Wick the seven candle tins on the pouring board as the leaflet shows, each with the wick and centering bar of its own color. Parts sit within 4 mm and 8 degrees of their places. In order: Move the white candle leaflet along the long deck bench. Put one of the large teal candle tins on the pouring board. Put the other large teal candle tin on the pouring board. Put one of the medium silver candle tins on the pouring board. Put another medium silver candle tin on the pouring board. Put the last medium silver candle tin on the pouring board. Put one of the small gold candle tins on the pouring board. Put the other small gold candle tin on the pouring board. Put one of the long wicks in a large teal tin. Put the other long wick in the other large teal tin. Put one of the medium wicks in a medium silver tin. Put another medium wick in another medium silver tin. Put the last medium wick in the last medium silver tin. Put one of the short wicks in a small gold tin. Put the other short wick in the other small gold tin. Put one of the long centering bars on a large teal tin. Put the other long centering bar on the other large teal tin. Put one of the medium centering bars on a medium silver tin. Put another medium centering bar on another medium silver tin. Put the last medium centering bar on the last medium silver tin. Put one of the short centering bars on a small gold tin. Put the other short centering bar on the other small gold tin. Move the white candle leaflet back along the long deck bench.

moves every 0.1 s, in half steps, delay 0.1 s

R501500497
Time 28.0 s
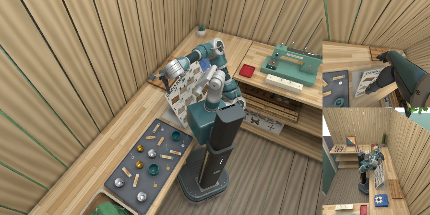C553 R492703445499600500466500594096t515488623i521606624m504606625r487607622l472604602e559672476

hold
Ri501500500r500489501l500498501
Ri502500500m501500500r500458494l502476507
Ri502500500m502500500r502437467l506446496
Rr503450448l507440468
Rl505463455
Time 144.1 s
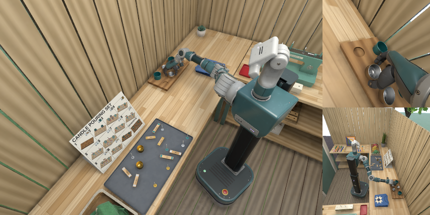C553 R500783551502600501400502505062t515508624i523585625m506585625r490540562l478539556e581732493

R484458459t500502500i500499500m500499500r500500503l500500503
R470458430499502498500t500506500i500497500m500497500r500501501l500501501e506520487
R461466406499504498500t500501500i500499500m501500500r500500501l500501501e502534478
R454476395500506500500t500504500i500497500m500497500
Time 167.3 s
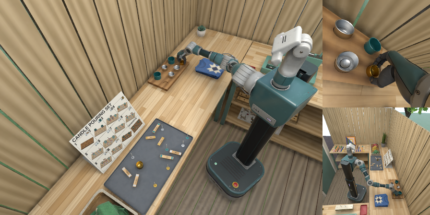C553 R525784589512599510432501574036t515520624i524572625m506571625r490541558l479540552e599729511

R503500497502500499500
Rr500501499l500501499
hold
hold
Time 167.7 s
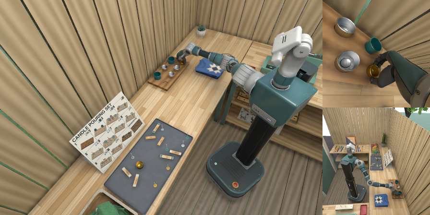C553 R525784589514598512432501573036t515520624i524572625m506571625r490542556l478541551e599729511

Rt500504500i499497500m500498500
Rt500499500i500499500m500499500
Ri500501500m500501500
Rt500499500i500502500m500502500
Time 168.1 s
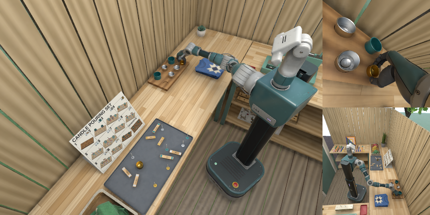C553 R525784589514598512432501573038t515519625i524573625m506572625r490542556l478542551e599729511

Rt500498500i500502500m500503500
R498498496t500497500i500503500m500503500
Rt500494500i500506500m500507500r500499504l501498502
Rl501498505
Rt500497500r500498507l500499504
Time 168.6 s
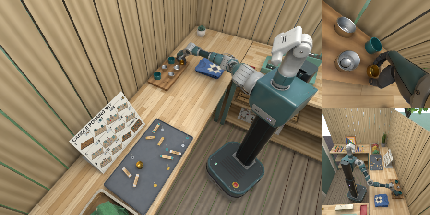C553 R525784589514598512432501573049t515514625i524578625m506578626r490542558l478540552e599729511

Rl500499503
Rr500500504l500500502
Rr500500502
R498486492r500500502l500500502
R495466485
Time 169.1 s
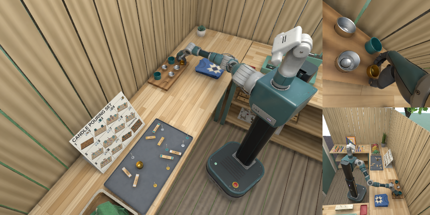C553 R525784589514598512432501573053t515513625i524580625m506580625r490540564l478540557e599729511

R487452462t500499500i500502500m500502500l500500502e508502498
R477450431e510520489
R468458407e510528484
R462472394497498499500l501500501
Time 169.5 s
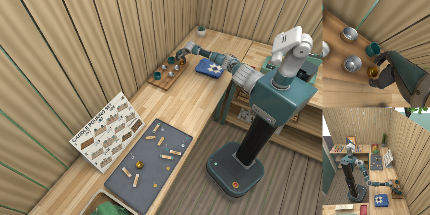C553 R523776582514598512432501573055t515512625i524581625m506582625r490540566l478539559e602730510

R460486389497496499500
R459492387496494502500
R462494388496494502500
R462496388496494502500
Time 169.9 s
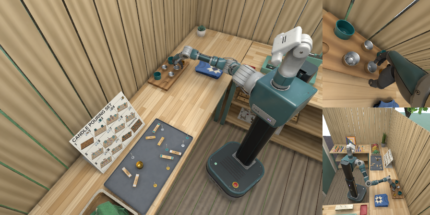C553 R514772557513598512430501571055t515512625i524582625m506582625r490540566l479539560e604737506

R462496388496492502500
R462496388496492502500e481512493
R462494388496492502500
R460494389496494502500
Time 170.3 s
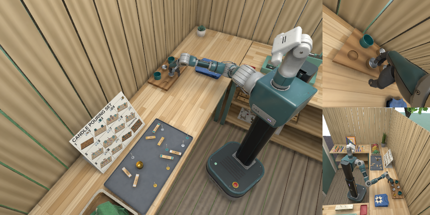C553 R508771538511599511427501568055t515512625i524582625m506582625r490540566l479539560e603739504

R460494389496494502500
R460494389496492502500
R462496388496492502500e455506492
R462496388496492502500e450504492
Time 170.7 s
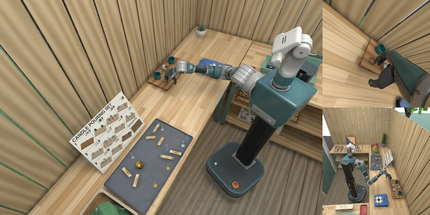C553 R500770516509599509424501565055t515512625i524582625m506582625r490540566l479539560e596742502

R463494390496492502500e445494499
R463494390496492502500e440492499
R463494390496492502500e435496492
R462494388496494502500e430502482
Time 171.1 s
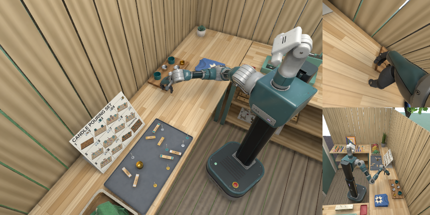C553 R492770493508599508420501561055t515512625i524582625m506582625r490540566l479539560e585742501

R464494387496494502500e429502475
R463494390496492502500e428502472
R463494390495492503500e427504465
R464494389495492503500
